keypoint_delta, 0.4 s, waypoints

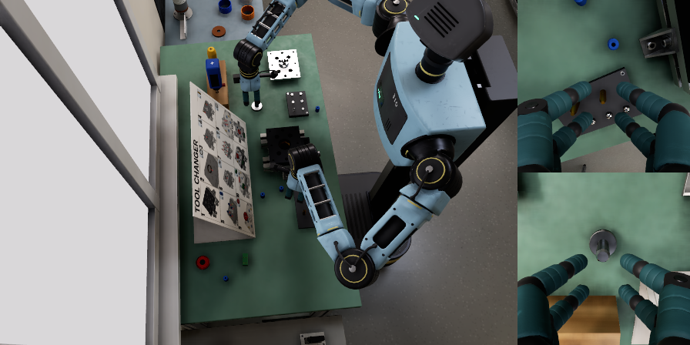R -54 1195 827, 0 100 0, 10 0 -100, 31, tips 19 -23 131, 19 24 131, -19 24 131, -19 -24 131. L 94 1187 475, 0 100 0, 33 0 94, 24, tips 19 20 131, 19 -20 131, -19 -20 131, -19 20 131. Base. Camera 2106, -2 91 41, 100 2 0

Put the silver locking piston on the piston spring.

R500520500500500504500500496t500500500i500500501m500500501r500500501 L500500499501500505499500496t500500500i500500500m500500500r500500500 B500500500
